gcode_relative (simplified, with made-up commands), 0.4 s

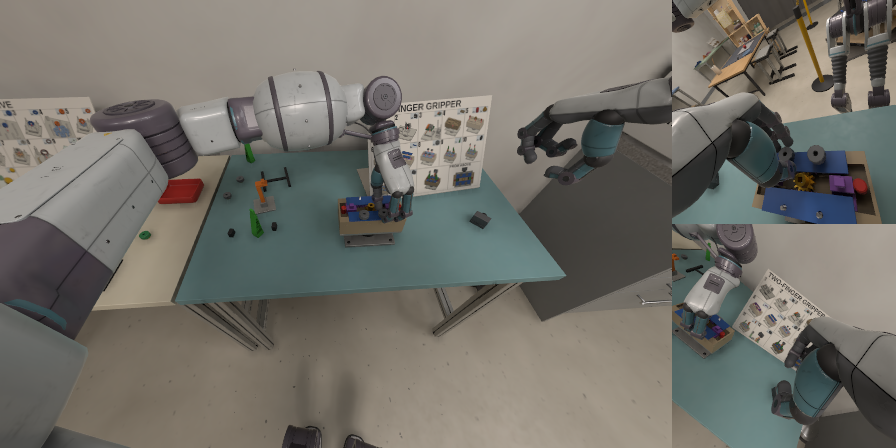R 615 -297 300, 0 0 -100, 90 43 0, 13, tips 24 34 133, 26 82 135, 9 54 93. L 618 -38 131, -2 1 -100, 76 66 -1, 24, tips 22 -35 153, 35 -78 154, 9 -80 154. Base. Head 11 51. Camera 203 14 561, 62 12 -77, 18 -98 0

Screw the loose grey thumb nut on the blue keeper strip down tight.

T1 G91 G1 X0.0 Y0.0 Z0.0 A0.0 B0.0 C0.0 S13.9
T2 G91 G1 X0.3 Y0.7 Z1.3 A0.0 B-0.5 C38.1 S25.5
T2 M100 (index) 0.0 -1.9 0.5
T2 M100 (middle) 0.0 -1.3 0.0
